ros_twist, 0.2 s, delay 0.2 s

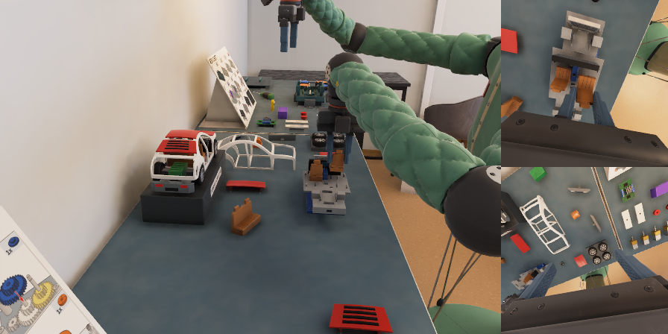R 739 -35 1187, 0 0 -100, 0 -100 0, 110. L 520 322 967, 0 0 -100, -98 -22 0, 29. Camera 418 1312 1336, 29 -88 -38, -95 -32 1

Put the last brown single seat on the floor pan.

right_twist: {linear: {x: 0.000, y: 0.000, z: 0.000}, angular: {x: 0.00, y: 0.00, z: 0.00}}
right_gripper: {position: 0.110}
left_twist: {linear: {x: 0.001, y: -0.001, z: -0.014}, angular: {x: 0.00, y: 0.00, z: 0.00}}
left_gripper: {position: 0.020}
